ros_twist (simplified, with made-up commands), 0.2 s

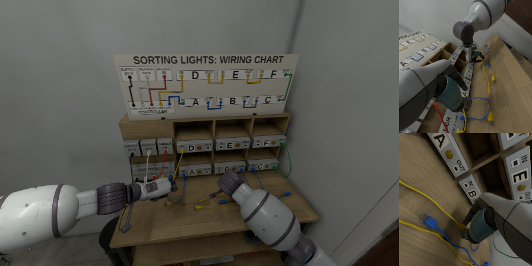R 702 -203 46, 7 -48 -88, 100 7 4, 3, tips 21 40 153, 24 72 155, 9 56 79. L 613 138 138, 55 -16 -82, -33 86 -38, 11, tips 22 -36 153, 24 -80 155, 9 -55 93. Base. Head 0 29. Camera 157 0 695, 88 0 -48, 0 -100 0

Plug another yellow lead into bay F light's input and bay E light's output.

right_twist: {linear: {x: 0.014, y: -0.052, z: 0.035}, angular: {x: -0.06, y: 0.00, z: 0.05}}
right_gripper: {position: 0.000}
right_thumb: {thumb_x: 0.000, thumb_y: 0.000, thumb_z: 0.000}
right_index: {index_x: 0.000, index_y: 0.000, index_z: 0.000}
right_middle: {middle_x: 0.000, middle_y: 0.000, middle_z: 0.000}
left_twist: {linear: {x: 0.000, y: 0.000, z: 0.000}, angular: {x: 0.00, y: 0.00, z: 0.00}}
left_gripper: {position: 0.011}
left_thumb: {thumb_x: 0.000, thumb_y: 0.000, thumb_z: 0.000}
left_index: {index_x: 0.000, index_y: 0.000, index_z: 0.000}
left_middle: {middle_x: 0.000, middle_y: 0.000, middle_z: 0.000}
cmd_vel: {linear: {x: 0.000, y: 0.000}, angular: {z: 0.00}}
head: {pan: 0.00, tilt: 0.00}
